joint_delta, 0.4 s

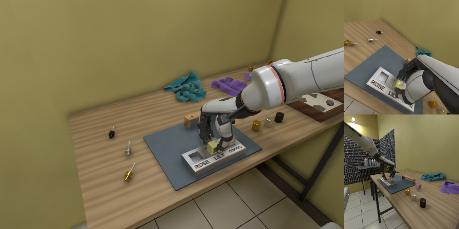R joints -2 -15 142 -3 19 -7, 490 40 64, 0 0 -100, 100 6 0, 30, tips 22 40 176, 34 91 179, 9 91 178, -14 58 83, -30 58 75. Torso joints 417. Camera 112 348 513, 75 -33 -58, -42 -91 -3

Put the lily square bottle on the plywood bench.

R501491491493522495485t501509498i499494498m500495498r499503496l500502496
